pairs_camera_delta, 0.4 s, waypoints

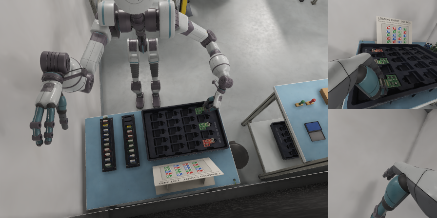R -356 75 699, 3 98 22, 4 21 -98, 119, tips 21 -14 152, 30 130 154, 6 130 154. L 327 -9 1670, -61 40 68, -17 -91 38, 14, tips 22 -34 153, 23 -79 155, 9 -56 79. Base. Camera 1582, 2 -40 -92

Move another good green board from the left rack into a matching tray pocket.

R: position x=+0 y=+0 z=+0 thumb thumb_x=+0 thumb_y=+0 thumb_z=+0 index index_x=+0 index_y=+0 index_z=+0 middle middle_x=+0 middle_y=+0 middle_z=+0 | L: position x=+0 y=+1 z=+1 grip=+2 thumb thumb_x=+0 thumb_y=+1 thumb_z=+0 index index_x=+0 index_y=-1 index_z=+0 middle middle_x=+0 middle_y=+0 middle_z=+0 | base forward=+0 left=+0 turn_left=+0.0
